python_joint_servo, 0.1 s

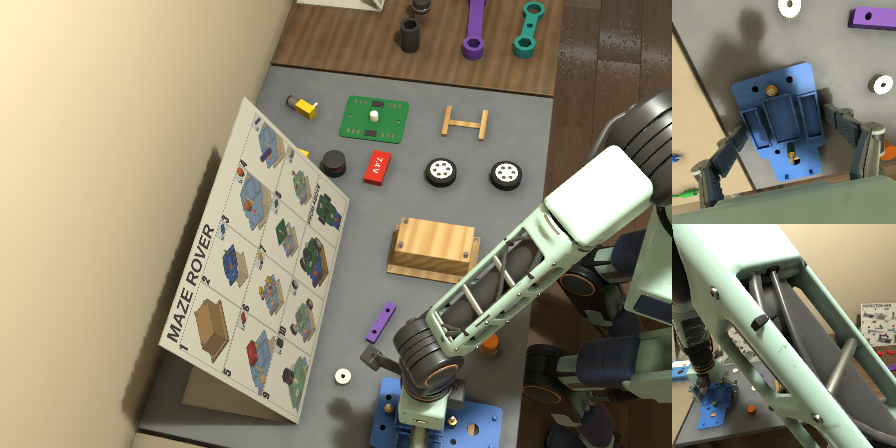R joints -63 41 -9 97 9 43 37, 320 434 14, 0 0 -100, 20 -98 0, 126. Torso joints 305. Base. Camera 218 757 1140, 28 -44 -85, -90 -42 -8
arm.servo_j([-1.102, 0.721, -0.166, 1.685, 0.163, 0.752, 0.652])
arm.gripper.move(0.126)
torso.move(0.305)
base.move(0.000, 0.000, 0.000)

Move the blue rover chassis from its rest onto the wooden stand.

arm.servo_j([-1.108, 0.718, -0.169, 1.693, 0.160, 0.742, 0.657])
arm.gripper.move(0.101)
